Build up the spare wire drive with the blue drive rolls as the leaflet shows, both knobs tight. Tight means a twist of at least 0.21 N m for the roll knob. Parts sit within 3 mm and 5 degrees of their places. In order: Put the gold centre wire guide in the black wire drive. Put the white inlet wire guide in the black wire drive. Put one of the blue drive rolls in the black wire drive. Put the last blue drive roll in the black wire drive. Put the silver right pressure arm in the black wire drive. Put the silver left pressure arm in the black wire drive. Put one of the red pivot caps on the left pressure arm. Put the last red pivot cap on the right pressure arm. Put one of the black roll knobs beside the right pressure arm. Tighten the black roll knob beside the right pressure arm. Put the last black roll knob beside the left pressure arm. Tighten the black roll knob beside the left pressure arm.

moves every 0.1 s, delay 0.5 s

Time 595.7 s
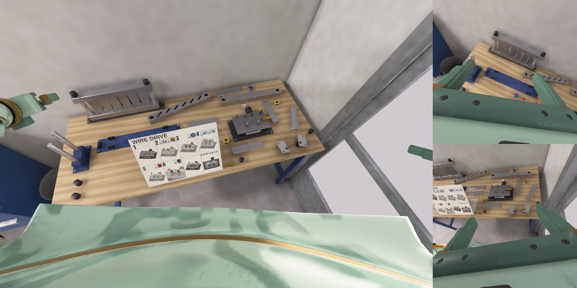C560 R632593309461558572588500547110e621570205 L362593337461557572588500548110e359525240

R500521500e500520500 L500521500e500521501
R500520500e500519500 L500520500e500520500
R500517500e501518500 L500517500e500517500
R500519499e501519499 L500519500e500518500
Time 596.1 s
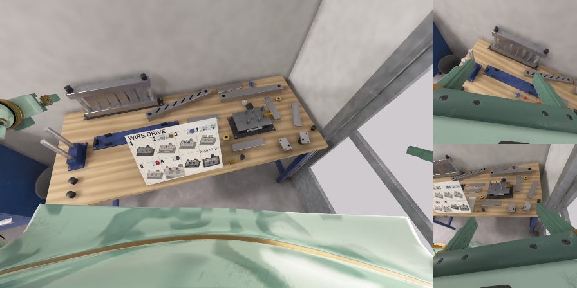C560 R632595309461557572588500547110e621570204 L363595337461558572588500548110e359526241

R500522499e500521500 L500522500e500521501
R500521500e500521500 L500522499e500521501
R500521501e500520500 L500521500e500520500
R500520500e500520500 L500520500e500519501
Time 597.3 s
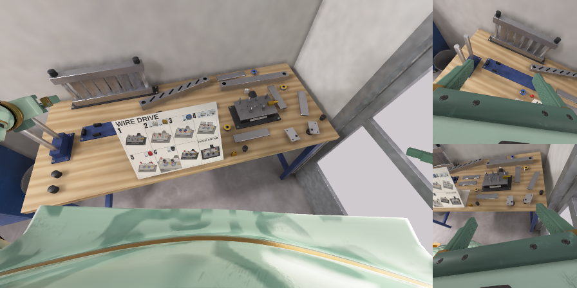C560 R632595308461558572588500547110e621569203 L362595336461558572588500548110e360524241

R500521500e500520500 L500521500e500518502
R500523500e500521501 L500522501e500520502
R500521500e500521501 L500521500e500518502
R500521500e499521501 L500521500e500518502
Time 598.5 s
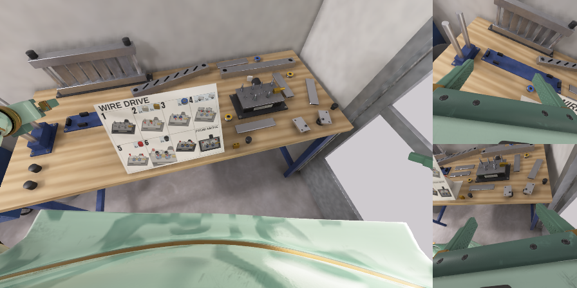C560 R632595305461558572588500547110e621567200 L362595333461557572588500548110e360521240

R500519500e499520501 L500520500e501515503
R500521500e499520501 L500521500e501516504
R500521500e499520501 L500521500e501516504
R500520500e498520501 L500520500e501515504
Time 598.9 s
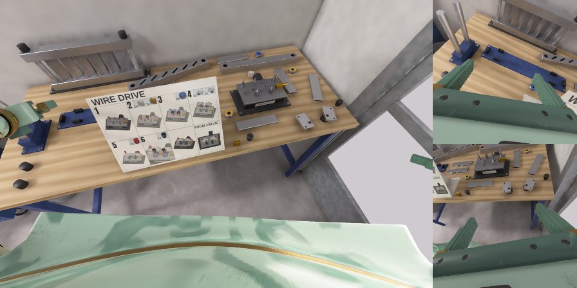C560 R632595303461558572588500547110e620567198 L362595331461557572588500548110e360519240

R500519499e498518501 L500518499e501513504
R500516499e499516500 L500516499e502511503
R500512500e500516500 L500513500e503508503
R500509500e500512500 L500509500e503505503
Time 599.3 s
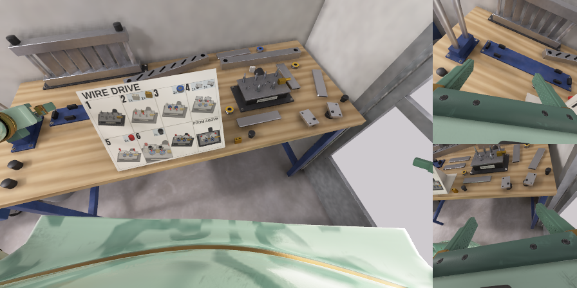C560 R631594300461558572588500547110e620566196 L362595329461557572588500548110e361517239

R500505500e499507500 L500504500
R500502499e499502500
hold
hold
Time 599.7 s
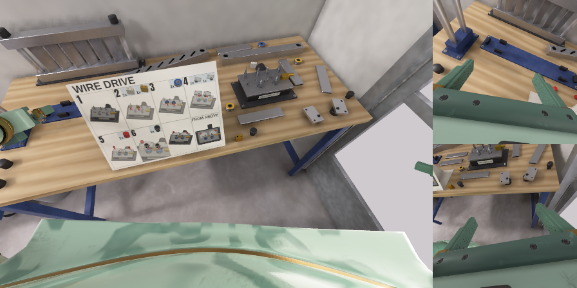C560 R631594298461558572588500547110e619566194 L362594326461557572588500548110e361513238

hold
hold
hold
R499500501501500500500
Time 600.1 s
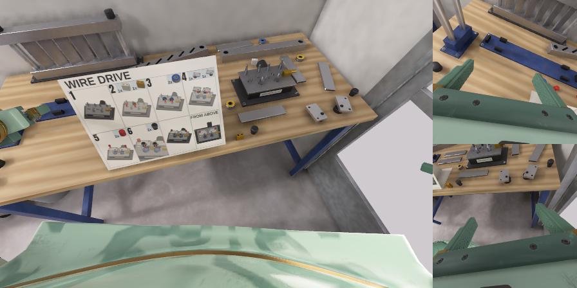C560 R631592297461557572588500547110e619564193 L362592325461557572588500548110e362511237

R497499505502500501500
R494498509505500502500e500503502
R491496514508501502500e499506503
R489494520510501503500e497510505
R486491525513502505500e496514508
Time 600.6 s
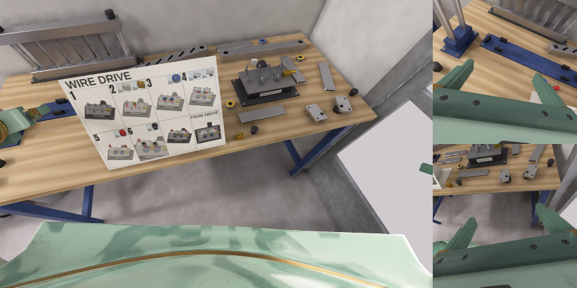C560 R631593297461557572588500547110e619565193 L362592325461557572588500548110e362511237

R484489528516503507500e495515508
R482486532517505508500e494518510
R481483535518507510500e493520513
R481480536519508512500e492521515
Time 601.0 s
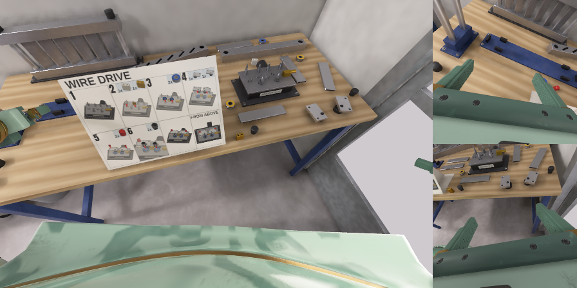C560 R628591302460550577588498547110e618567194 L362592325461557572588500548110e362510237

R481479537518510513500e492521518
R482479537516511515500e491522521
R482481536514512518500e490523524
R482484537511514520500e489522527
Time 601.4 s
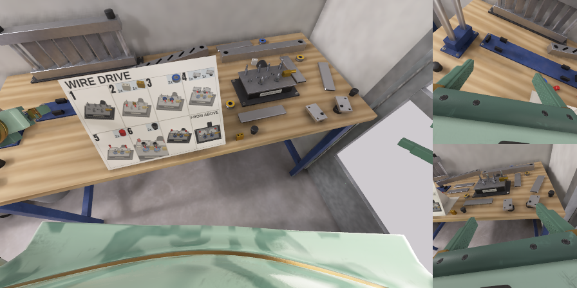C560 R621585315461526588591498541110e616574199 L362592325461557572588500548110e362511237

R480489536507514520500e488521530
R475496535502512520500e488519532
R469503534497510521500e488517534
R462509532492508519500e488514536
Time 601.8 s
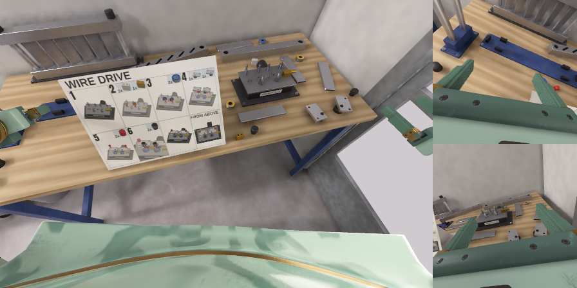C560 R613576331472495596595510528110e613583209 L362592325461557572588500548110e362511237

R452514529487505516500e488510537
R443518525483501513500e489507539
R435520518480497510500e490504539
R430522510478494505500
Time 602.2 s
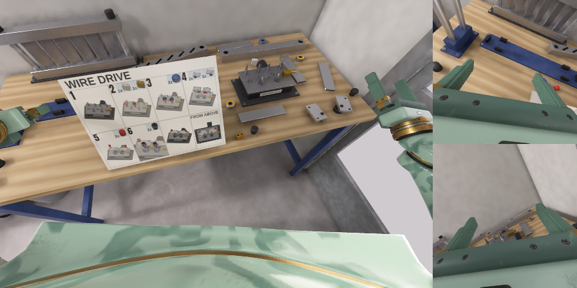C560 R603573347495483598592537511110e607591223 L362592325461557572588500548110e362511237

R427520502478490500500
R428519493478487496500
R433517486479486491500e492492536
R438515480481484488500e493490535
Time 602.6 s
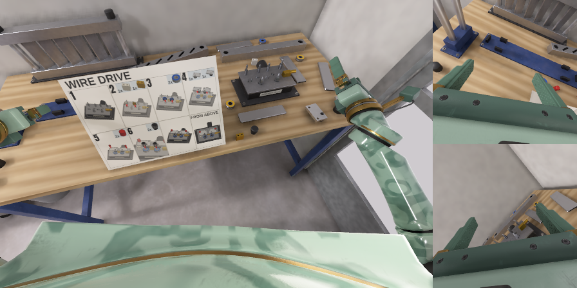C560 R585578358503499600582557498110e603595235 L362592325461557572588500548110e362511237

R446514476483483486500e493489532
R455512473485483484500e492489529
R464509473488484483500e493489526
R472507475490485483500e493489524
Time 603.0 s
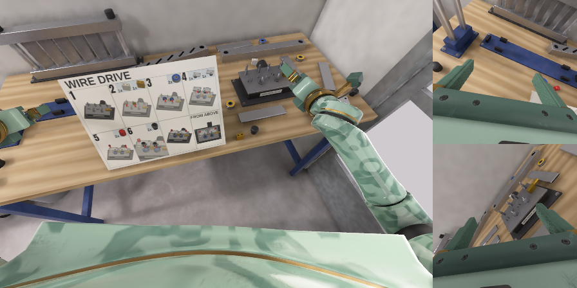C560 R550588358489535593584554489110e596594255 L362592325461557572588500548110e362511237

R480506478492486484500e494489520
R485505481494488485500e495490516
R490503484495490487500e495492514
R493502488496492490500e497494511
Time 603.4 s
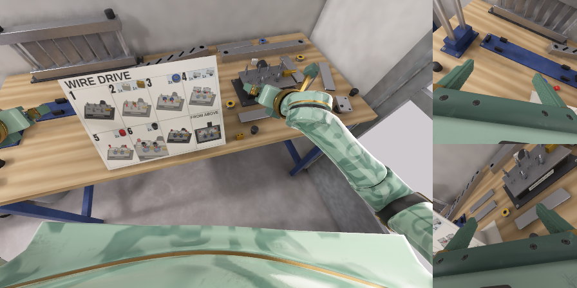C560 R528594347480559578595531501110e593590267 L362592325461557572588500548110e362511237

R496501492498495494500e498496507
R498500495499497497500
hold
hold
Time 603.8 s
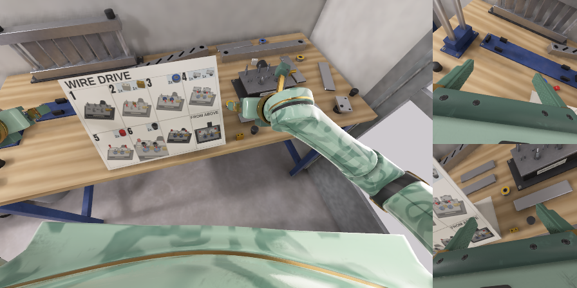C560 R520597338482571568598508517110e591586275 L362592325461557572588500548110e362511237

hold
R500516500500500499500
R501533500
R501543500
